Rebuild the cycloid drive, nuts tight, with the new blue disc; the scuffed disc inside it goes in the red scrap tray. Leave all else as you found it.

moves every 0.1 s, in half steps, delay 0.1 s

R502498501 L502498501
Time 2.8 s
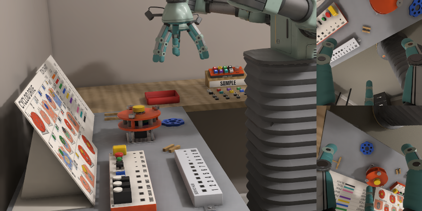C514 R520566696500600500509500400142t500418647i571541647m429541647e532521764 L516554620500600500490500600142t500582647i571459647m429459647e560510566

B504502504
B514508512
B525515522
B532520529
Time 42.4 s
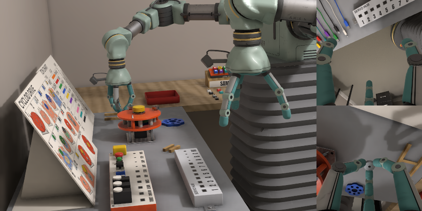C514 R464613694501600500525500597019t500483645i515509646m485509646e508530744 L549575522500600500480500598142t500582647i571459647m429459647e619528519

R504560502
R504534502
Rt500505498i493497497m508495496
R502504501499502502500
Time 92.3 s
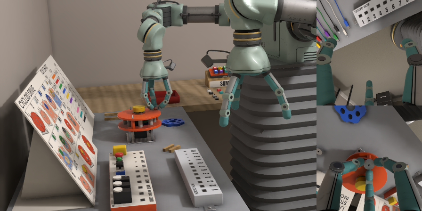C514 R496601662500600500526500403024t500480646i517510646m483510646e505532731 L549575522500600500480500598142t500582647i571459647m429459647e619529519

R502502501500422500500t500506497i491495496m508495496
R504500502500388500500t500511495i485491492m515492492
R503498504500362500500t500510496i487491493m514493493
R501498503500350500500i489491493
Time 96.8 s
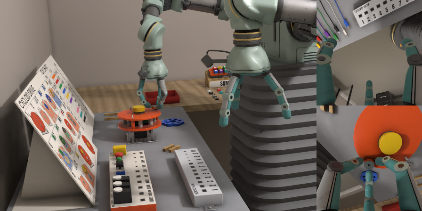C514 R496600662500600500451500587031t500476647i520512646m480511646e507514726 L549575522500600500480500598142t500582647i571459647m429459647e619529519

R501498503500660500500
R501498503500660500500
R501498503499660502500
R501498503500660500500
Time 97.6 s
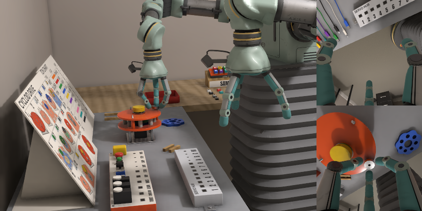C514 R496600662500600500595500531032t500476646i521512646m480511646e506521729 L549575522500600500480500598142t500582647i571459647m429459647e619529519

R503498504500660500500
R503498504500660500500
R501498503500660500500
R501498503500652500500
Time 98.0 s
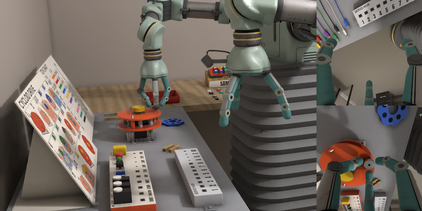C514 R496600662501600500585500447032t500476646i521512646m480511646e505525730 L549575522500600500480500598142t500582647i571459647m429459647e619529519

R502498501500612500500
R502498501500564500500
hold
hold
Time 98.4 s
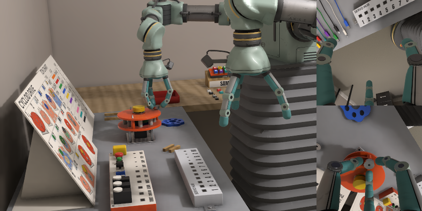C514 R496600662500600500532500405032t500476646i521512646m480511646e505530731 L549575522500600500480500598142t500582647i571459647m429459647e619529519

hold
hold
Rt500505500i496498500m504498500
R501500503
R501502503i496498500
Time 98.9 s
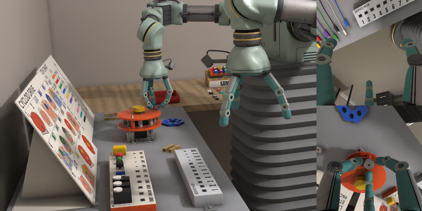C514 R496601662501600500529500404030t500477646i520512646m480511646e505530731 L549575522500600500480500598142t500582647i571459647m429459647e619529519

R503504504500498500500t500504500i496497500m504498500
R503504504500482500500t500504499i496497498m504498498
R503504504500460500500t500509496i489493494m511494494
R501504503500422500500t500511494i485491491m514492491
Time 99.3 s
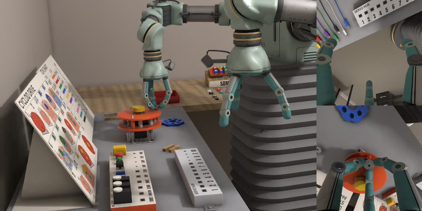C514 R496601662501600500531500405021t500482647i516510647m484509646e505530731 L549575522500600500480500598142t500582647i571459647m429459647e619529519

R502502501500388500500t500511494m515492492
R502500501499362502500t500512494i485490491m516491491
R502500501500350500500t500514493i483489490m518490490e501468485
R501500503500346500500
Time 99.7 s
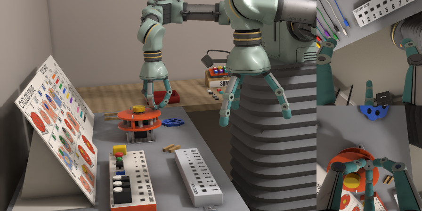C514 R496602662500600500574500433018t500483645i515509645m485508645e505527730 L549575522500600500480500598142t500582647i571459647m429459647e619529519

R501500503500344500500
R501500503498344499500
R501500503498344499500
R502500501500344500500
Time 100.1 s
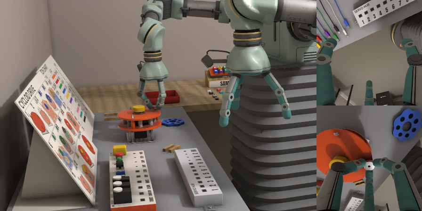C514 R496602662500600500599500512018t500483645i515509645m486508645e505522729 L549575522500600500480500598142t500582647i571459647m429459647e619529519

R502500501500344500500
R502500501500344500500
R502500501500344500500
R502500501500344500500
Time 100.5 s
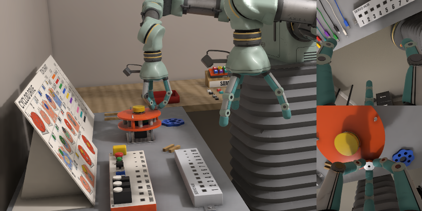C514 R496602662500600501556499583018t500483645i515509645m486509645e506519727 L549575522500600500480500598142t500582647i571459647m429459647e619529519

R502500501500344500500
R504500502500344500500
R503500504500344500500
R503500504500344500500
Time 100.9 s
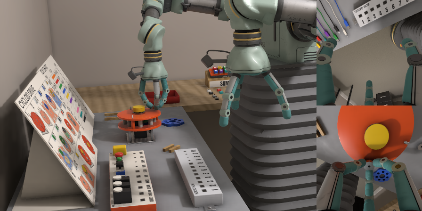C514 R496602662500600501473499596018t500483645i515509645m485509645e506516726 L549575522500600500480500598142t500582647i571459647m429459647e619529519

R503500504500344500500
R502500501500344500500
R501500503501344498500
R501500503501344498500
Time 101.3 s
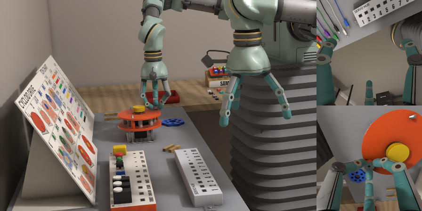C514 R496602662499600500410499543018t500483645i515509645m485509645e507513725 L549575522500600500480500598142t500582647i571459647m429459647e619529519

R501500503500344500500
R503500504500346500500
R503500504500352500500
R501500503500392500500
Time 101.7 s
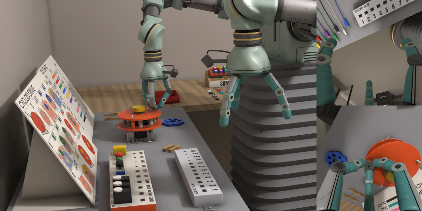C514 R496601662500600500409500459018t500483645i515509645m485508645e507511725 L549575522500600500480500598142t500582647i571459647m429459647e619529519

R501500503500438500500
hold
hold
hold
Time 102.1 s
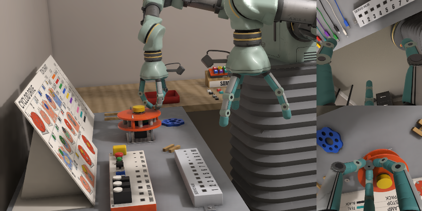C514 R496601662500600500437500423018t500483645i515509645m485508645e507511724 L549575522500600500480500598142t500582647i571459647m429459647e619529519

hold
R501494503t500507497i491494496m509495496
R501490503500508500500t500501500i499500500m501500500
R501490503500550500500t500498500i501501500m499501500
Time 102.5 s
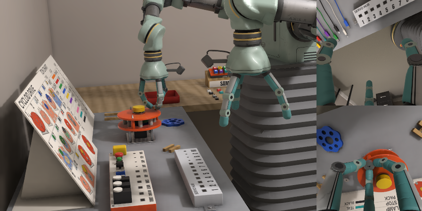C514 R496601662500600500438500422019t500483645i515509646m485509645e507511724 L549575522500600500480500598142t500582647i571459647m429459647e619529519

R501490503500598500500t500497500i502501500m498501500
R502492501500634500500i502501499m497501499e499502497
R504496502500650500500
R504498502500656500500t500498500i502501500m498501500
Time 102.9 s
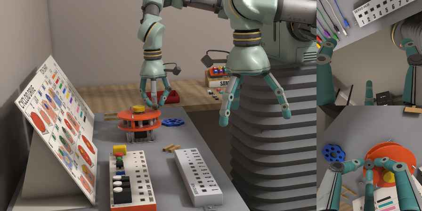C514 R496600662500600500407500463024t500480646i517511645m483510645e507510725 L549575522500600500480500598142t500582647i571459647m429459647e619529519

R501498503499660502500t500498500i502501501m498501501
R501498503499660502500t500497500i502501501m498501501
R501498503499660502500t500498501i502501501m498501501
R504498502500660500500m498501501
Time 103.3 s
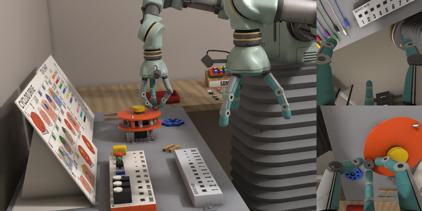C514 R496600662500600500412499547029t500477646i519512646m481511646e507512725 L549575522500600500480500598142t500582647i571459647m429459647e619529519

R504498502500660500500
R503498504500660500500i501500500
R501498503499660502500
R501498503499660502500
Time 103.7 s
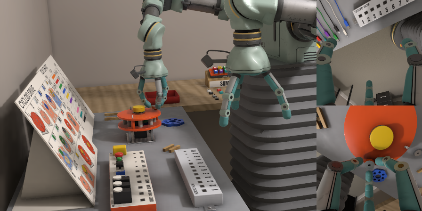C514 R496600662500600501480499598032t500476647i520512646m479512647e507514726 L549575522500600500480500598142t500582647i571459647m429459647e619529519

R502498501499660502500
R501498503500660500500e496518503
R504498502500660500500
R501498503500660500500
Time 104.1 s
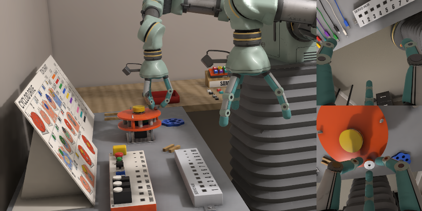C514 R496600662500600500563500577032t500476647i521512646m479512647e506517727 L549575522500600500480500598142t500582647i571459647m429459647e619529519

R501498503500660500500
R501498503500660500500
R501498503500660500500
R504498502500660500500
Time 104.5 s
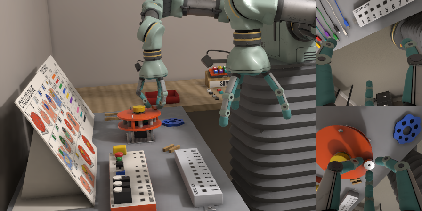C514 R496600662501600500600499500032t500476647i521512646m479512647e506521729 L549575522500600500480500598142t500582647i571459647m429459647e619529519

R504498502499660502500
R504498502499660502500
R501498503500652500500e498522504
R501498503500612500500
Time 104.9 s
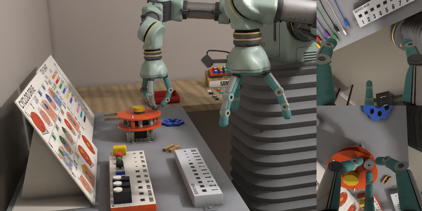C514 R496600662500600500564500423032t500476647i521512646m479512647e505525730 L549575522500600500480500598142t500582647i571459647m429459647e619529519

hold
hold
hold
hold
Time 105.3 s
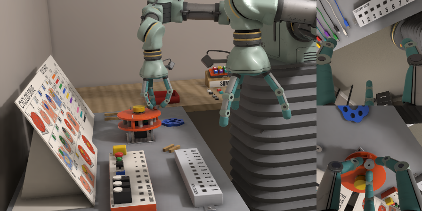C514 R496600662500600500531500405032t500476647i521512646m479512647e505527731 L549575522500600500480500598142t500582647i571459647m429459647e619529519

hold
Rt500505500i496498500m504497500
R502500501
R502502501t500505500i496498500m505497500
R502504501500498500500t500504500i496498500m504498500
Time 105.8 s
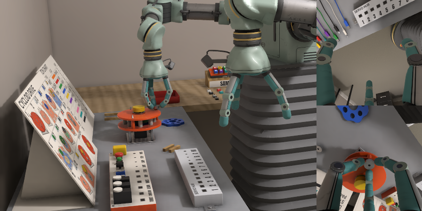C514 R496601662500600500530500405025t500480647i518510646m482510647e505527731 L549575522500600500480500598142t500582647i571459647m429459647e619529519

R501504503500484500500t500503499i497498499m503499499
R502504501500460500500t500508496i491494495m510495495
R502504501500422500500t500514492i484491490m517491489
R502502501500386500500t500515492i482489489m519490488
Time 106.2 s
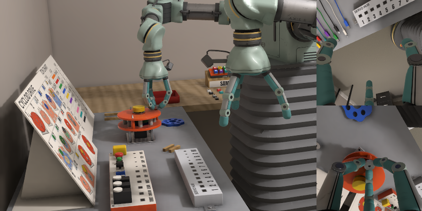C514 R496601662500600500542500409019t500482646i515509646m485508646e505527730 L549575522500600500480500598142t500582647i571459647m429459647e619529519

R504500502500362500500i483490490
R504498502500350500500i484489490m518492490
R503498504500346500500m518493490
R503498504498344499500
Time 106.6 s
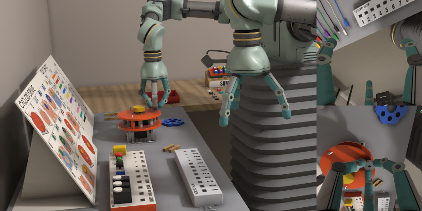C514 R496602662500600500592500461018t500483645i514509645m485506645e505524729 L549575522500600500480500598142t500582647i571459647m429459647e619529519

R503498504498344499500
R503498504500344500500
R503498504500344500500
R501498503500344500500
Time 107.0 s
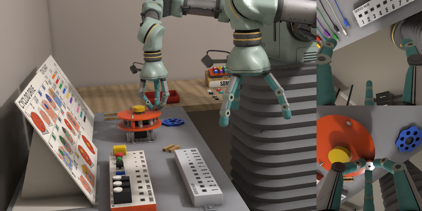C514 R496602662500600500590500544018t500483645i514509645m485507645e506520728 L549575522500600500480500598142t500582647i571459647m429459647e619529519

R501498503500344500500
R501498503500344500500i485488490m519494490
R501498503500344500500
R501498503500344500500
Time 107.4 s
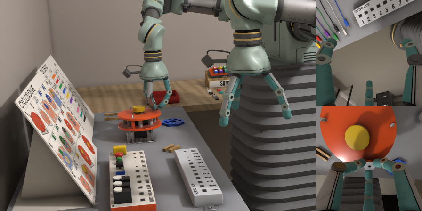C514 R496602662500600500525500597018t500483645i515509645m485507645e506517727 L549575522500600500480500598142t500582647i571459647m429459647e619529519

R501498503500344500500
R501498503500344500500
R501498503500344500500
R501498503500344500500
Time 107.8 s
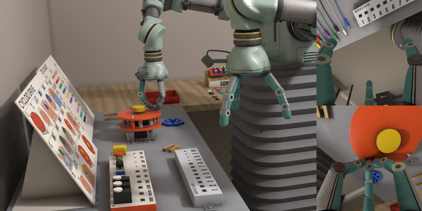C514 R496602662500600501443499582018t500483645i515509645m485507645e507514726 L549575522500600500480500598142t500582647i571459647m429459647e619529519

R501498503500344500500
R501498503500344500500
R502498501500344500500
R502498501500344500500
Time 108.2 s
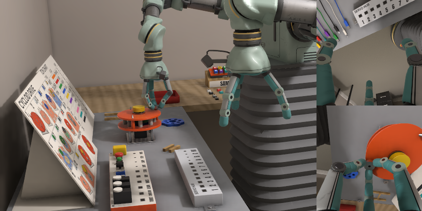C514 R496601662499600500401499510018t500483645i515509645m485507645e507512725 L549575522500600500480500598142t500582647i571459647m429459647e619529519

R502498501500344500500i484487490m518494491
R502498501500352500500
R502498501500392500500
R502498501500438500500
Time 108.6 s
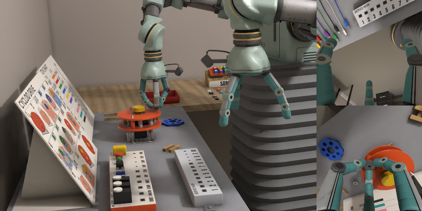C514 R496601662500600500426500433018t500483645i515509645m485508645e507511724 L549575522500600500480500598142t500582647i571459647m429459647e619529519

hold
hold
hold
hold
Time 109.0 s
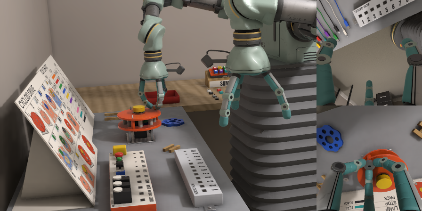C514 R496601662500600500439500421018t500483645i515509645m485508645e507510724 L549575522500600500480500598142t500582647i571459647m429459647e619529519

hold
R502494501t500507497i492494496m510497496
R502490501500508500500t500501500i499500500m501500500
R502488501500548500500t500498500i501501500m499501500e501494494
R502490501500596500500t500498500i502501500m498501500e500498496
R502492501500632500500t500497499i503501499m498501499e499502502
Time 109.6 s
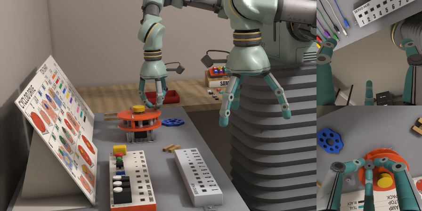C514 R496601662500600500430500429022t500481646i516510646m484509646e508510724 L549575522500600500480500598142t500582647i571459647m429459647e619529519

R503498504500650500500e497510501
R503500504500656500500i501501500
R501498503500660500500
R501498503499660502500t500499501i501501501m498502501
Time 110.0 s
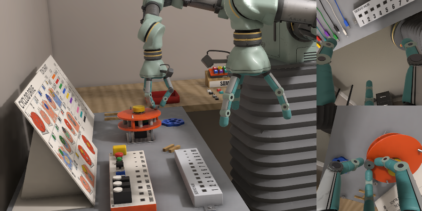C514 R496600662500600500400500502026t500478645i519511645m482509645e508510724 L549575522500600500480500598142t500582647i571459647m429459647e619529519

R501496503499660502500t500498501i502501501
R503498504499660502500m497502501
R504498502500660500500
R502498501500658500500
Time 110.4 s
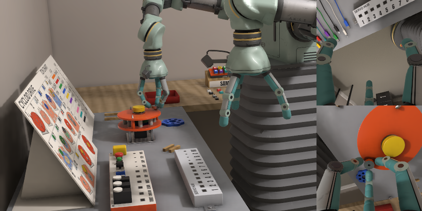C514 R496600662500600500438500579030t500477646i520512646m480511646e507512725 L549575522500600500480500598142t500582647i571459647m429459647e619529519

R501498503500658500500
R501498503499658502500
R503498504499660502500e496516503
R504498502500660500500
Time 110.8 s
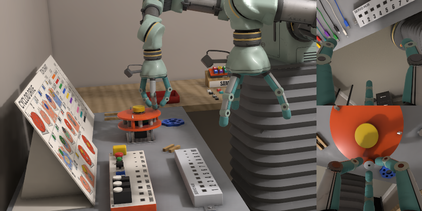C514 R496600662500600501521499598031t500476646i520512646m479512646e506515726 L549575522500600500480500598142t500582647i571459647m429459647e619529519

R502498501500660500500t500499500
R501498503500658500500
R501498503500658500500
R501498503500660500500
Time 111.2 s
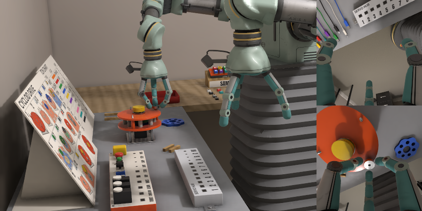C514 R496600662500600500589499546032t500476646i520512646m479512646e506518727 L549575522500600500480500598142t500582647i571459647m429459647e619529519

R502498501500660500500
R504498502500660500500
R501498503500658500500e497522505
R501498503500658500500
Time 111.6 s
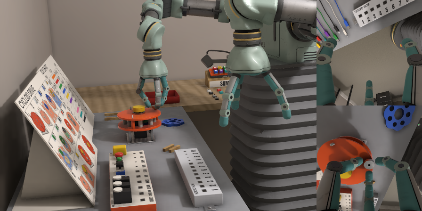C514 R496600662501600500592499461032t500476646i520512646m479512646e505522729 L549575522500600500480500598142t500582647i571459647m429459647e619529519

R501498503500652500500
R501498503500612500500
hold
hold
